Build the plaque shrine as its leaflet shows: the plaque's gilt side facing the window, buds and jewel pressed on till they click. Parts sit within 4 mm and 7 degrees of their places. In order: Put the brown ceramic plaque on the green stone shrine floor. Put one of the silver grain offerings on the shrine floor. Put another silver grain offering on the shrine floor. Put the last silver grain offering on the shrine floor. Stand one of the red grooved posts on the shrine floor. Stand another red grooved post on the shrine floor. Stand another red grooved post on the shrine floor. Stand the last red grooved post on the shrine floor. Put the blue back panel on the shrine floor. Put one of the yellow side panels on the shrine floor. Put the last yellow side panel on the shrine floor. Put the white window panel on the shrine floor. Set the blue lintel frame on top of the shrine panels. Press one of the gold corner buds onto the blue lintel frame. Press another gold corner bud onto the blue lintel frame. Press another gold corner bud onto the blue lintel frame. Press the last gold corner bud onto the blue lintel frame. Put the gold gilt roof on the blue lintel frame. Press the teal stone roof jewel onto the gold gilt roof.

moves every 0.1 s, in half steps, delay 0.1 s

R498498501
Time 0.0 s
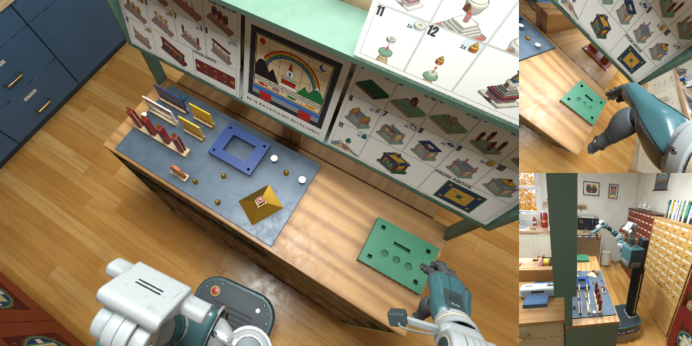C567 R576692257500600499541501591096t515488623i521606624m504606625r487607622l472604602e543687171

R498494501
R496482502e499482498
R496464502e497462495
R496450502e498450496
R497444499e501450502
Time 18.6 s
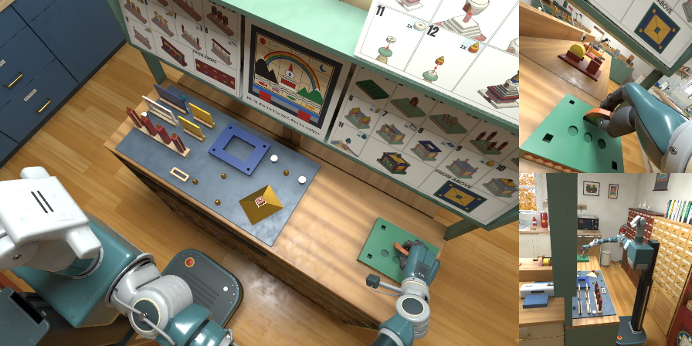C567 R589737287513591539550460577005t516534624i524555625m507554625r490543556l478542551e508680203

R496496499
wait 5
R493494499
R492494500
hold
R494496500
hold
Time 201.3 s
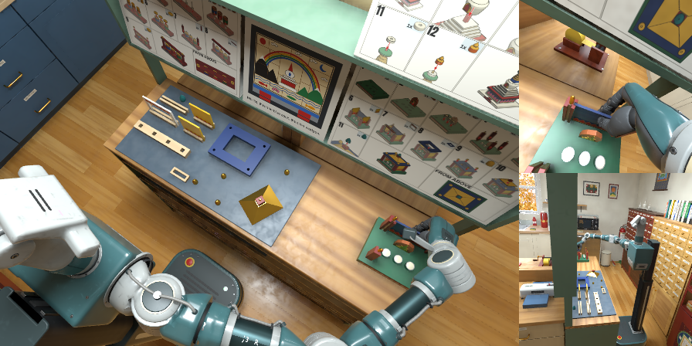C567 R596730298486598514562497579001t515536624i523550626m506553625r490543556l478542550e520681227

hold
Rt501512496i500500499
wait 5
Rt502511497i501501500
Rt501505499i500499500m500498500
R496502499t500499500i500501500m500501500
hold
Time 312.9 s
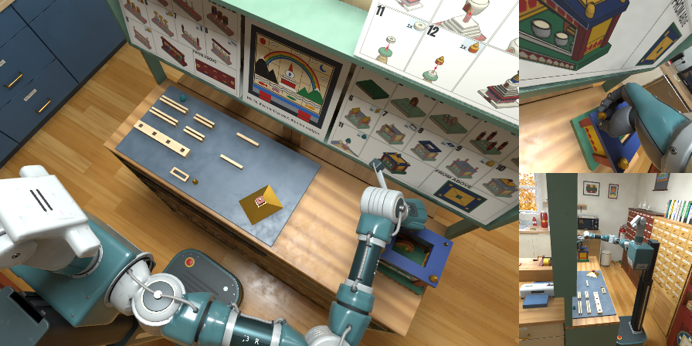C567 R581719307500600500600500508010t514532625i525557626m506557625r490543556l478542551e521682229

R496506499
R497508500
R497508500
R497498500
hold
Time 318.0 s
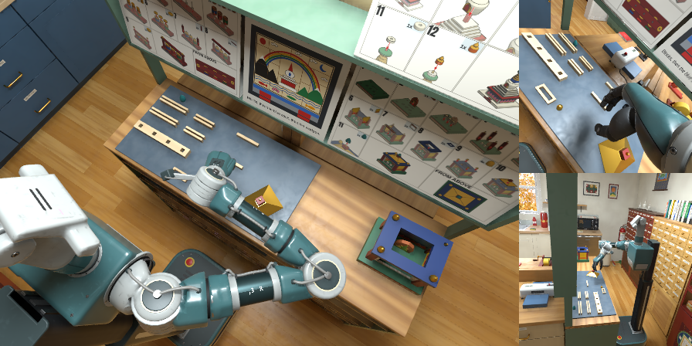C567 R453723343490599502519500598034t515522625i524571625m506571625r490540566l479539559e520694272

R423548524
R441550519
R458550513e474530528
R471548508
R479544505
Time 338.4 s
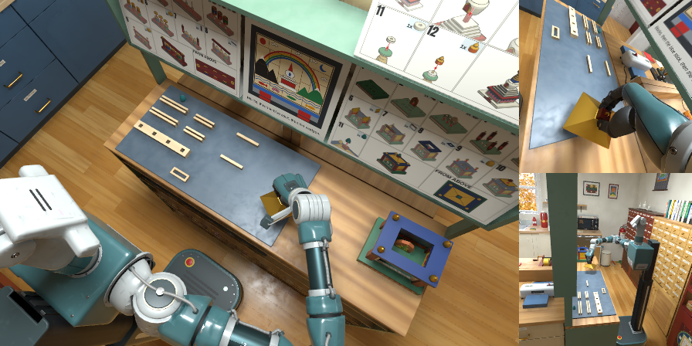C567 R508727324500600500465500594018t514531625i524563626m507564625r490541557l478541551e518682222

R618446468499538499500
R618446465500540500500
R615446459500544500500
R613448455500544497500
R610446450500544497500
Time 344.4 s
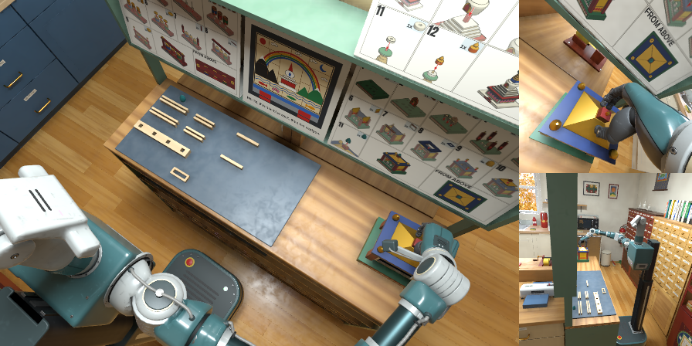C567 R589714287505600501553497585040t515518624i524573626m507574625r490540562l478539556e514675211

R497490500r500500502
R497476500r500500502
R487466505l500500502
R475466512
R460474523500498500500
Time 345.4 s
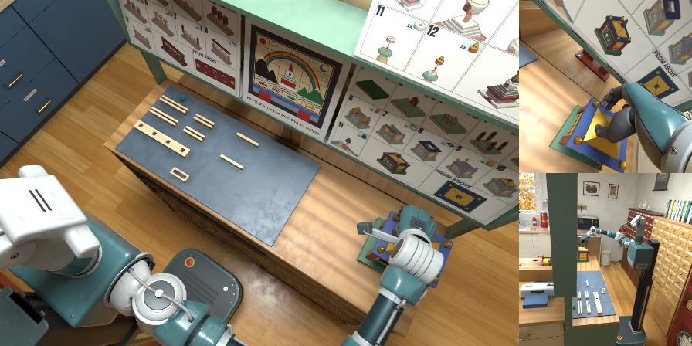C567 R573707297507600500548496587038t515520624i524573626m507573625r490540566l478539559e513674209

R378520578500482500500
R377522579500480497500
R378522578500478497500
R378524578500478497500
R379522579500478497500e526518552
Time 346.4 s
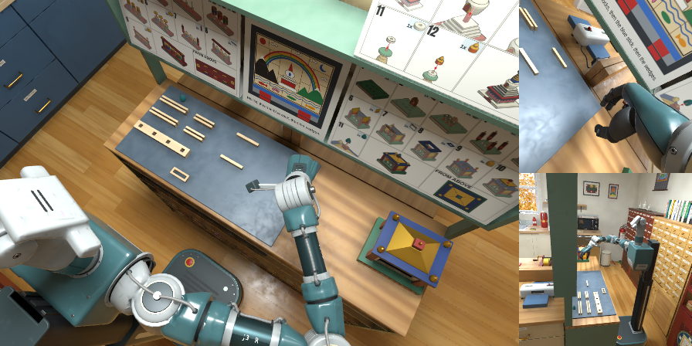C567 R512718338511599505513494599038t515520624i524573626m507573625r490540566l478539559e522682232

R384524586501474496500
R385524587503476497500
R388522587503476497500
R387522589503474497500e480522621
R388522590504474496500
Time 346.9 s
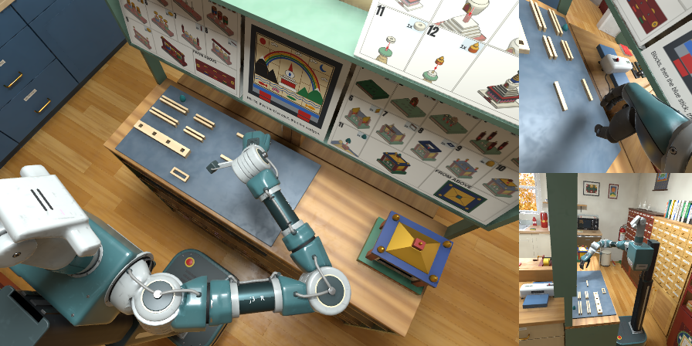C567 R483725360513599508490493599038t515520624i524573626m507573625r490540566l478539559e522692263

R390522591504476496500
R393524591503476497500
R394522593503476497500
R394522595504478498500
R394522595504480498500e428506600
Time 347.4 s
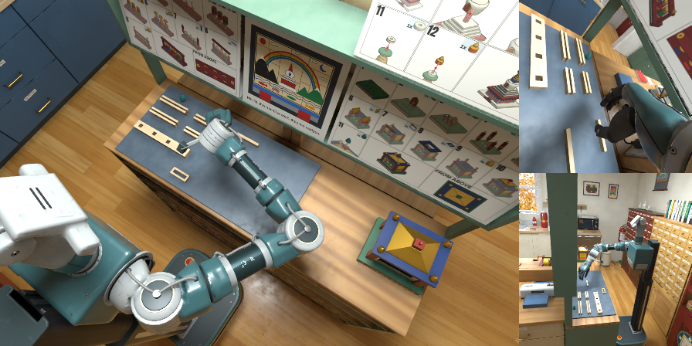C567 R455731384513598512468492595038t515520624i524573626m507573625r490540566l478539559e510697294

R394524595504480498500
R398522597504480498500
R403522595504482498500
R410522591504484498500e406496571
R422522583504486498500e413478564
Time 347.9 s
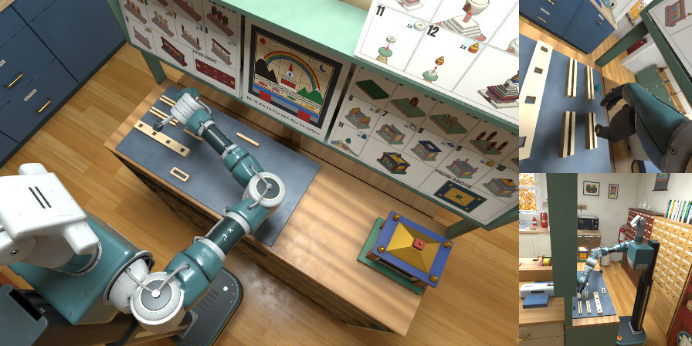C567 R428737409512598517452491587038t515520624i524573626m507573625r490540566l478539559e488698319

R439520574504490498500e420478551
R457518564504494501500e429488538
R473514549504496501500
R488512536
R498510526
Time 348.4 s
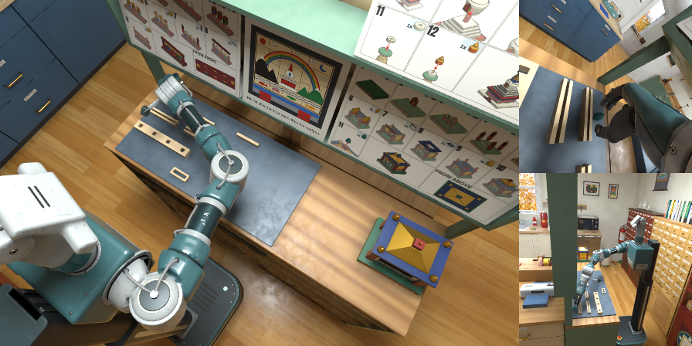C567 R413742427512597520444490582038t515520624i524573626m507573625r490540566l478539559e468695331

R502508516
R503508508500500500500
R503506503
hold
R500500497
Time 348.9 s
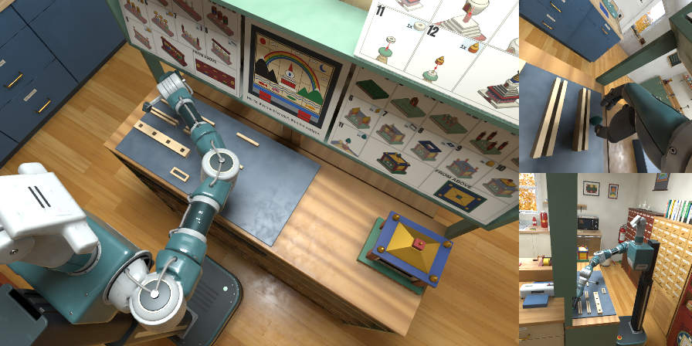C567 R413745432512597520444490582038t515520624i524573626m507573625r490540566l478539559e463695332

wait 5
R501498496
hold
hold
hold
R507510504
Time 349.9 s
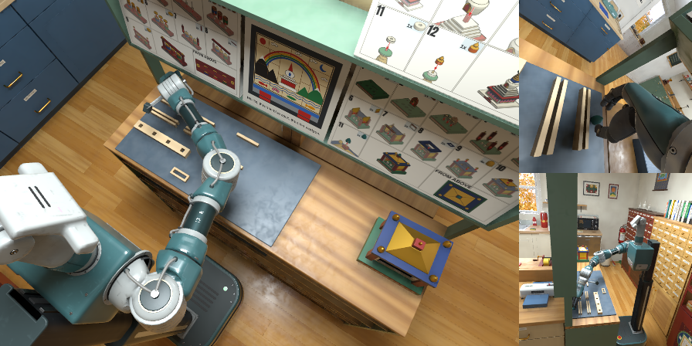C567 R413745432511597520444490582038t515520624i524573626m507573625r490540566l478539559e463696332

R514520508
R513526507
R504524501
R499518499
R499510499
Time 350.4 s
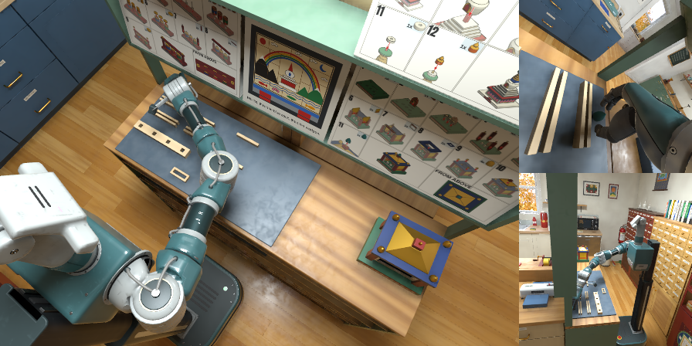C567 R415750433511597520444490582038t515520624i524573626m507573625r490540566l478539559e462698332

R500504497
R500502497
hold
R500500497
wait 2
R497500497t500503500i500495500m500497500
Rt500505500i500493500m500495500
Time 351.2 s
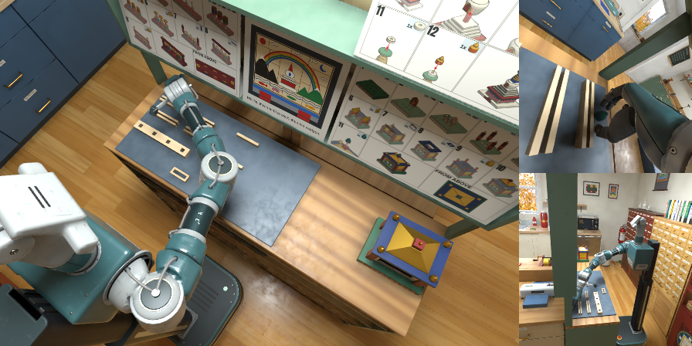C567 R415752433511597520444490582038t515520624i524573626m507573625r490540566l478539559e461699332

R497500497m500495500
Rt500504500i500493500m500494500
Rt500504500i500493500m500495500
Rt500504500i500493500m500494500
Rt500504500i500493499m500494500
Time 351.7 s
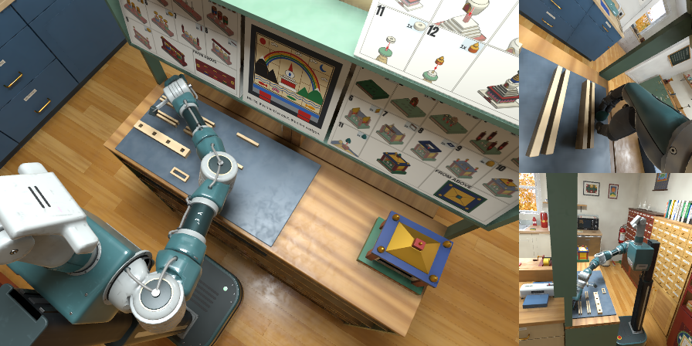C567 R415752433512597520444490582024t515526624i524564626m507566626r490540566l478539559e461699332

Rt500504500i500493499m500494500
Rt500499500i500498500m500494500
Rm500494500
Rt501506499i499497499m500498499
Rt501512497i499495498m499498498r500500497l501501498
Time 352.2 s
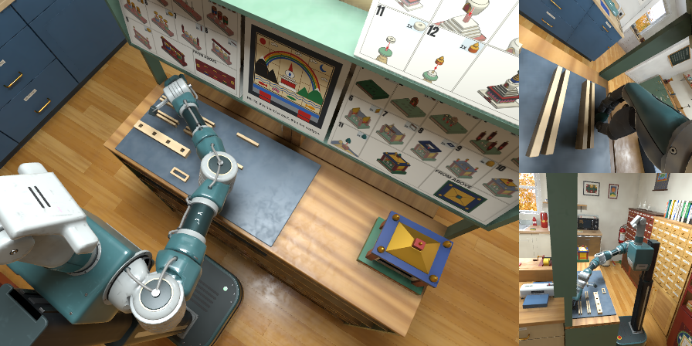C567 R415752433511597520444490582017t515526625i524559626m507558626r490540566l478539559e461699332

Rt501508498i499497498m499500498
Rt500508499i499497499r500500497l501500497
R499496499t501507499i499496499m500497499r500500497l500500498
R497486494r500500497l500500498
R497472489t501507498l500500498
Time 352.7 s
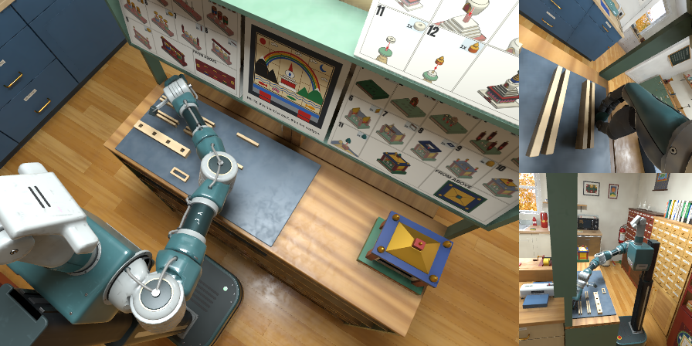C567 R415752433511597520444490582015t515529625i524559626m506560625r490540562l479539557e461699332

R499462480i499495498r500501498l500501498
R503456470r500501498l500501498
R514454456500502500500
R525452441500504500500t501508498r500501499e573468478
R544452424500508500500t501509498m500497498r500501499l500500499e592466463
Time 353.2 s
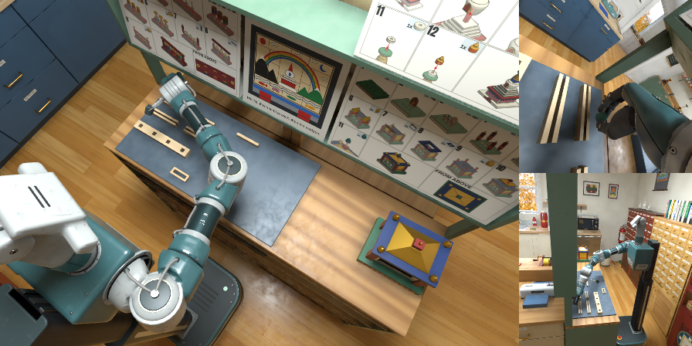C567 R416743427512597520444490582015t515529624i524558625m506559626r490541559l478541554e470696330

R561454409499510501500t501510498i499495499m500496498r500501498l500501498e600472449
R574460397499512501500
R583464394497514500500r499501498
R587472392497514500500
R588474394499514499500
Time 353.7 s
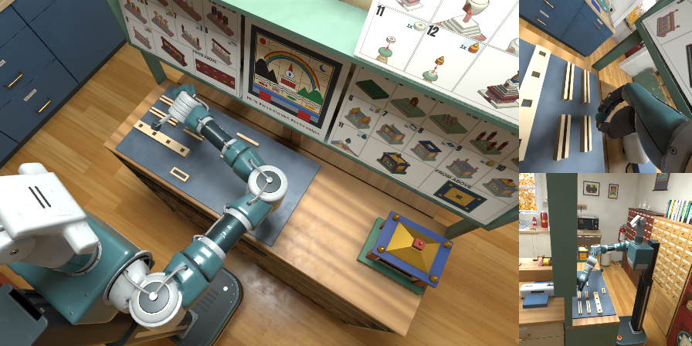C567 R432731405513597520453489587014t515529625i524558626m506559625r490542557l478542552e495690315

R590476395499516499500e579484401
R590476395497518500500
R591476397497518500500
R591474399497518500500
R593474401499518499500
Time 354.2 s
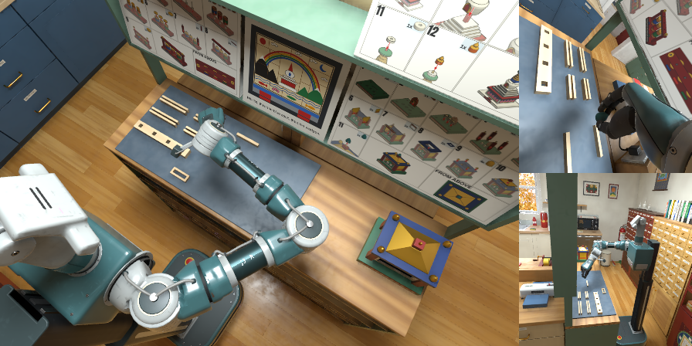C567 R456725378515597518466489593014t515529625i524558626m506559625r490542556l478542552e516687289

R596474403499520499500e537476367
R599476403497520500500e525470362
R602474406497520500500
R603474410499520499500
R603474413499520499500
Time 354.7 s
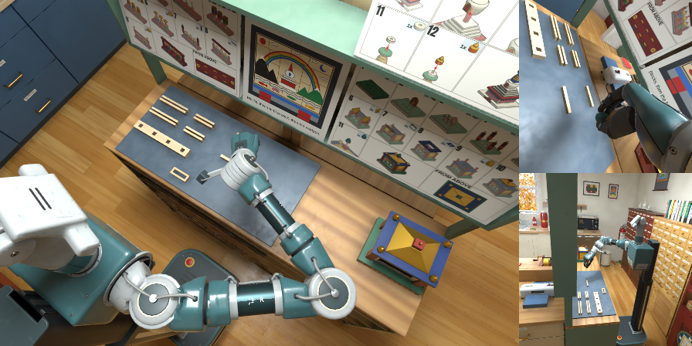C567 R482718353518597514482489598014t515529625i524558626m506559625r490542556l478542552e524681254

R605474414499520499500
R608472417500520500500
R611472420500520500500
R611472423500518500500
R614472426499518499500
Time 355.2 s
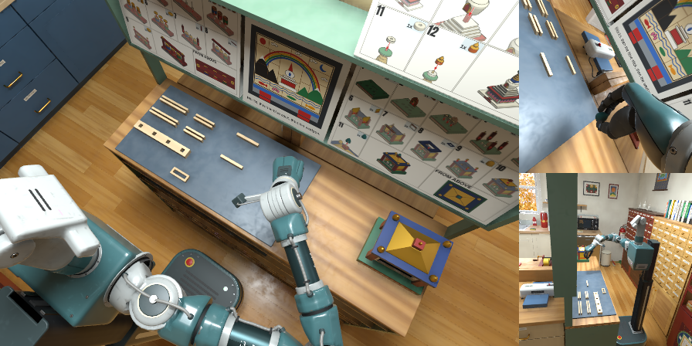C567 R511711331521597511500489599014t515529625i524558626m506559625r490542556l478542552e519676222

R614472428499518499500
R615474430500518500500
R617474431500518500500
R618472432499518499500
R617472434499516499500
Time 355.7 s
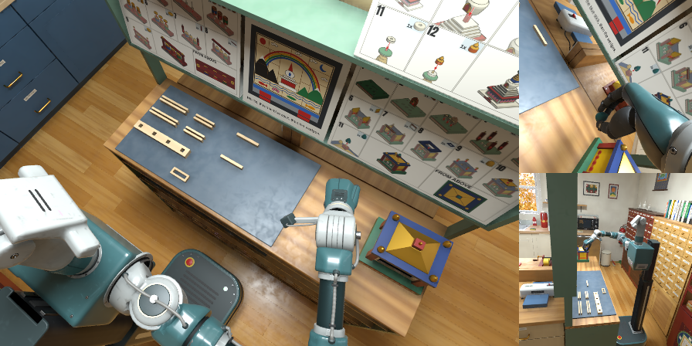C567 R541705312522597507516489598014t515529625i524558626m506559625r490542556l478542552e511673206

R617474434500514500500
R612476435501514499500
R604482441500512497500
R593488447499510499500
R575494458499508499500
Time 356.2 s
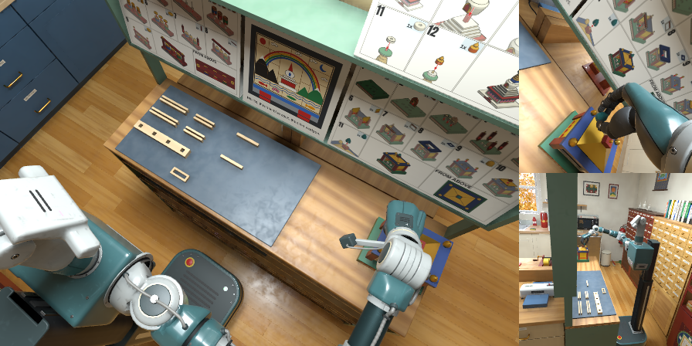C567 R572699296522597505528489595014t515529625i524558626m506559625r490542556l478542552e510673206

R558498467500506497500
R539504476
R528508482t500506498i499496498m500498499
R517514488r500500501
R510516493l501499501
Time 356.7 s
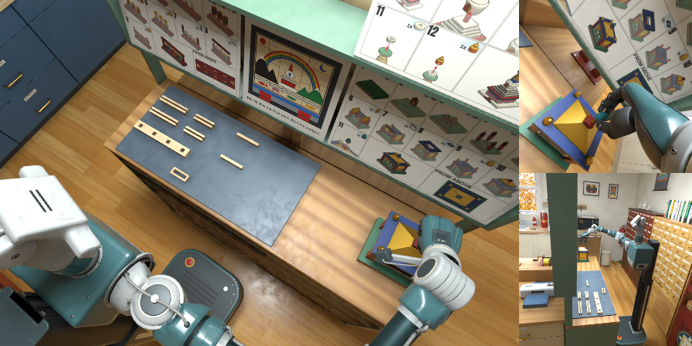C567 R587699288523597503532489594014t515529625i524558626m506559625r490542556l478542552e512673209

R503514497t500507498r500500502
R499510499
R496506499
hold
hold
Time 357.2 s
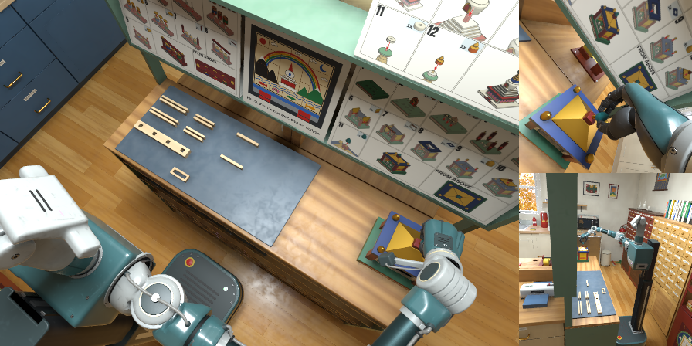C567 R589703287523597503532489594015t514529624i524558625m506559625r490542558l479541553e512674209

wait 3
R496498502
R494498503
hold
R494498500
hold
hold
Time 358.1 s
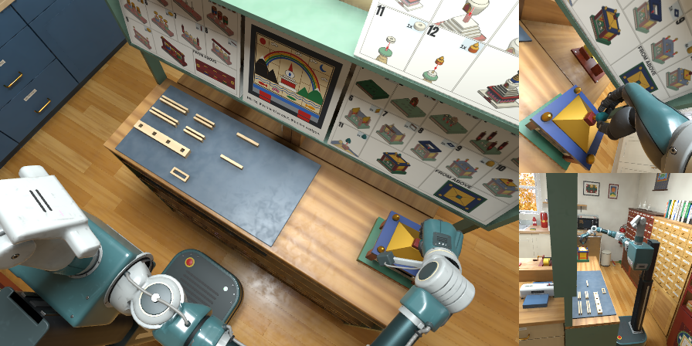C567 R588703287523597503532489594015t514529624i524558625m506559625r490542558l479541553e512674209

hold
R496502502499500501500
R496506504
R496508504499500501500t502507498
hold
R497502500
R497504500
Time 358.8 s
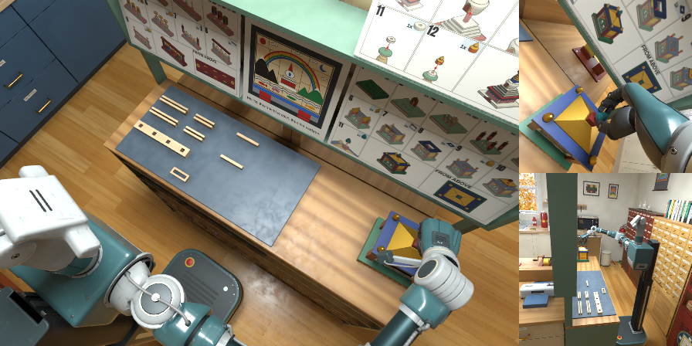C567 R588705288522597502532490594015t515529624i524558625m506559625r490542558l479541553e512674209

R496506502
R496506499
R496508499
R496508499
R497510500t500508499
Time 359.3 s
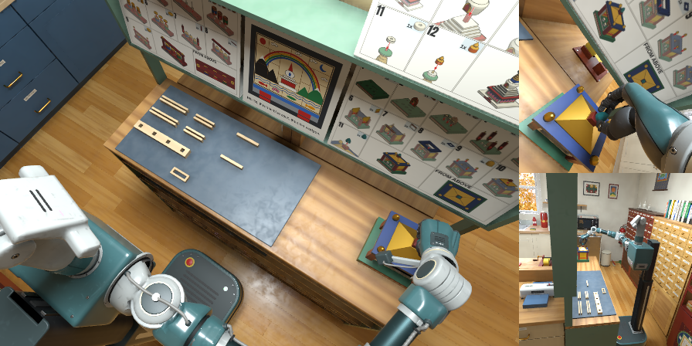C567 R588706288522597503532490594015t515529624i524558625m506559625r490542558l479541553e512674209

R497508500m500497499r500500499
R497508500i499495499
R497496500t501509498l500501499
Rr500501499
hold
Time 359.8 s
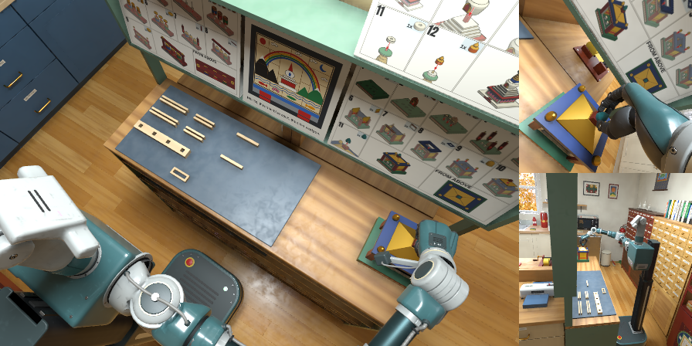C567 R588707288522597502532490594014t515529624i524558626m506560625r490542558l479541552e512674209

Rm500496498r500501499
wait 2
Rt500505499i499497499m500498499
Rt500501500i500501500m500500501
Rt500499500m500501500
Rt500498500i500502500m500502500
Rt500498500i500502500m500503500
Rt500497500i500503500m500503500
Rt500493500i500511500m500509500r500498503l500499501
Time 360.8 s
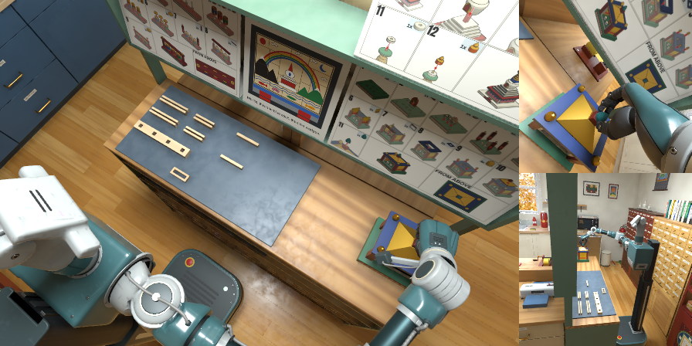C567 R588707288522597502532490594019t515527625i524560626m507562626r490543557l478542552e512674209

Rt500492500i500513500m500511500r500499504l501497503
Rt500495500i499510500r500498506l501498506
Rr500500504
Rr500500503l500500503
Rr500500502l500500502
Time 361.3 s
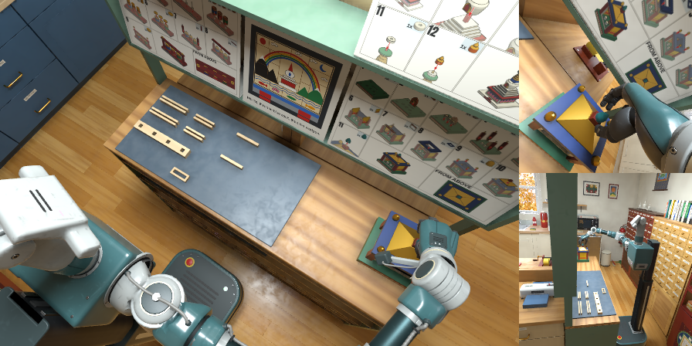C567 R588707288522597502532490594038t515520625i524573626m507573626r490541562l479539557e512674209

Rl500500502
Rr500500502
R497492500r500499501
R497480500r500499501
R496468499r500499501
R496464499
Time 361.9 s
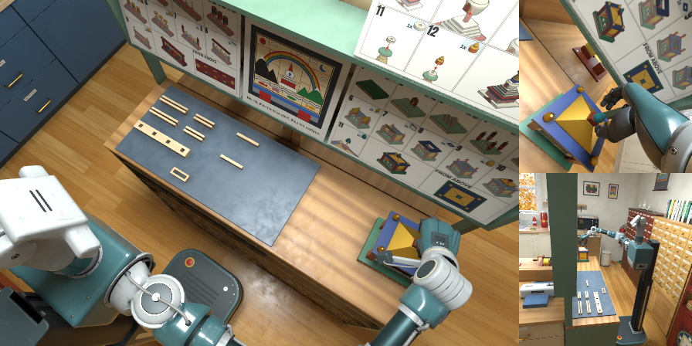C567 R588705288522597503532490594039t515520625i524573626m507574626r490541565l478539559e512674209

R494458497
R491450495
R485442484
R479436472
R476436467
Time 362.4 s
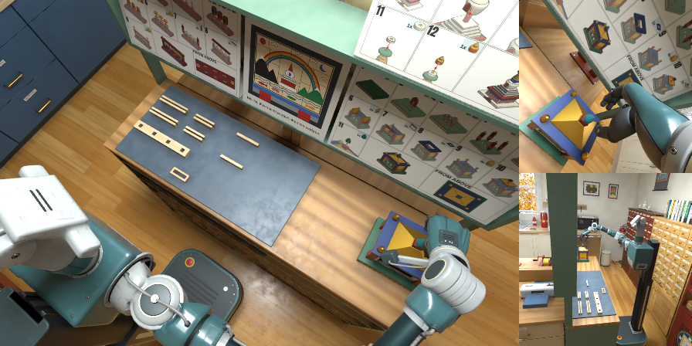C567 R587693286522597503532490594039t515520625i524573626m507574626r490540566l479539559e513673210

R473444467
R476458472
R482472478
R487488485
R490498490
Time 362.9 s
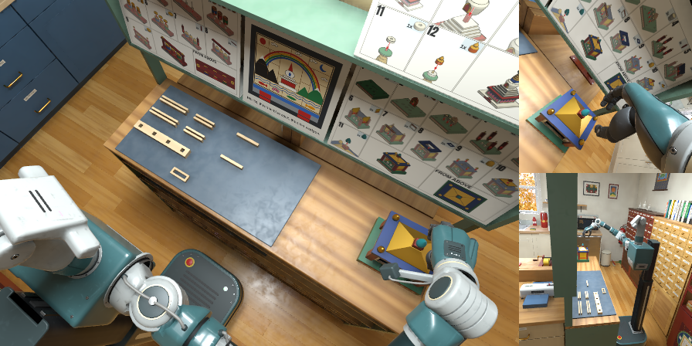C567 R582682278522597502532490594039t515520625i524573626m507574626r490540566l479539559e511672206

R491502495
hold
hold
hold
hold
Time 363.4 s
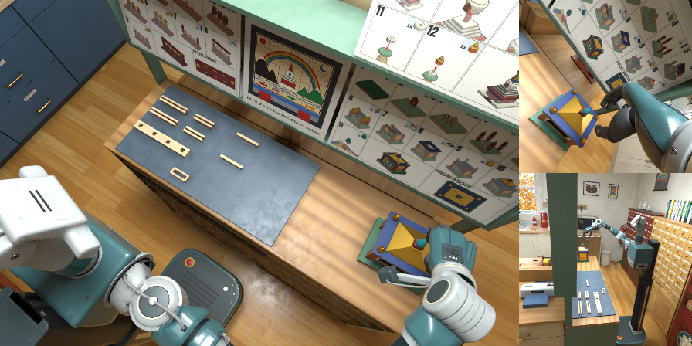C567 R581682277522597502532490594039t515520625i524573626m507574626r490540566l479539559e510672205

hold
hold
hold
hold
hold
